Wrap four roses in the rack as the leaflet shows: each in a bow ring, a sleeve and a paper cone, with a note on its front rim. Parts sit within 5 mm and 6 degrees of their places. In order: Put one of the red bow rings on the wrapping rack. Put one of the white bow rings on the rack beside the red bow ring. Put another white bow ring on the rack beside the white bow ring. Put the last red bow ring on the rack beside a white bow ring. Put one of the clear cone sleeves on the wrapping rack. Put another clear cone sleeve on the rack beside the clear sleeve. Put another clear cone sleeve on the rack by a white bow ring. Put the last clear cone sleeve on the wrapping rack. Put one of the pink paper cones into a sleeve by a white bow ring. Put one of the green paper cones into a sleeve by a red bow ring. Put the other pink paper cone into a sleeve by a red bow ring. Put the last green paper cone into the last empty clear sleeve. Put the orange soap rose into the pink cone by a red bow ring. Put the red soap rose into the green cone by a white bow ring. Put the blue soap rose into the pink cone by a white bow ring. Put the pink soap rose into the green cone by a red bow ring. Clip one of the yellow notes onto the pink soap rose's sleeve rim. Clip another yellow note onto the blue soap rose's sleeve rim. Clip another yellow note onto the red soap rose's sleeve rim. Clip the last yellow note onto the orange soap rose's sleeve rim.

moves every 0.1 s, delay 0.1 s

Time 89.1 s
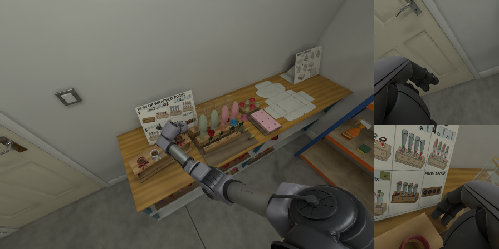C552 R485686380497600504542498591063t515507625i524585626m505585625r489540566l473538559e526640290 L380670217500600500574500433096t515512623i526395624m505394625r484394622l460398603e456648151 E452552

R502470510499483499500
R502469510499483499500
R502469511499483500500
R503470511499483500500
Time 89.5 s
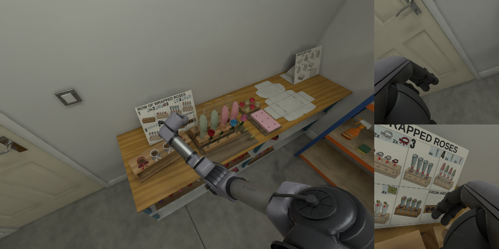C552 R486673384498600502520499598063t515507625i524585626m505585625r489540566l473538559e530639293 L380670217500600500574500433096t515512623i526395624m505394625r484394622l460398603e456648151 E452552

R504471512499483499500
R506474513499484499500
R508477514498484499500
R511480516498484500500
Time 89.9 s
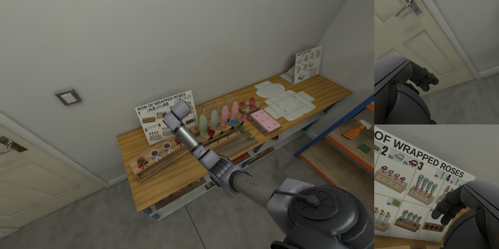C552 R488661389499600500495500600063t515507625i524585626m505585625r489540566l473538559e534637300 L380670217500600500574500433096t515512623i526395624m505394625r484394622l460398603e456648151 E452552

R514483518499485500500
R516488519499485500500
R518491521499485499500
R520495522499486499500
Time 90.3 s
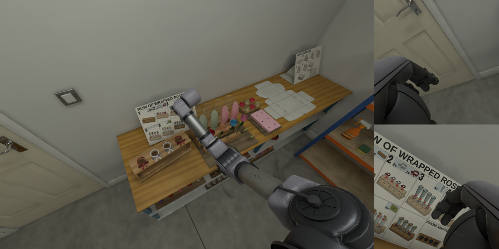C552 R494653397500600497468502595063t515507625i524585626m505585625r489540566l473538559e544630311 L380670217500600500574500433096t515512623i526395624m505394625r484394622l460398603e456648151 E452552

R522497523499487500500
R523498523499487500500
R523498522500487500500
R519499519500489500500
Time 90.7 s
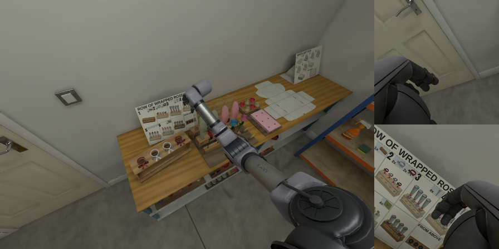C552 R504652407502600496450504587063t515507625i524585626m505585625r489540566l473538559e552624319 L380670217500600500574500433096t515512623i526395624m505394625r484394622l460398603e456648151 E452552

R516499516500491500500
R511499511500493500500
R509499508500495500500
R504500504
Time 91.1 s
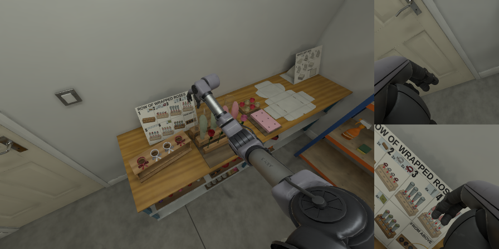C552 R510651413503600496439505579063t515507625i524585626m505585625r489540566l473538559e554619323 L380670217500600500574500433096t515512623i526395624m505394625r484394622l460398603e456648151 E452552

hold
hold
R500500500
R500501500t500501500i500499500m500498500
R500504500t500505500i500496500m500495500
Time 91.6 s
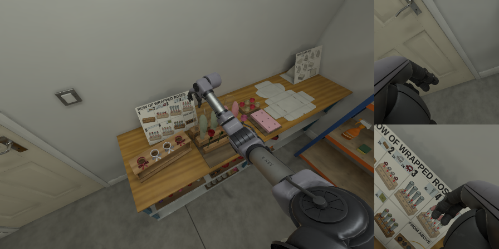C552 R511651414502600496439505579063t515507625i524585626m505585625r489540566l473538559e554618323 L380670217500600500574500433096t515512623i526395624m505394625r484394622l460398603e456648151 E452552

R500507500t500508500i499492500m500492500
R501509500t500510500i499490500m500490500
R501509500t500511500i499490500m500489500
R500510500t500510500i499490500m500489500
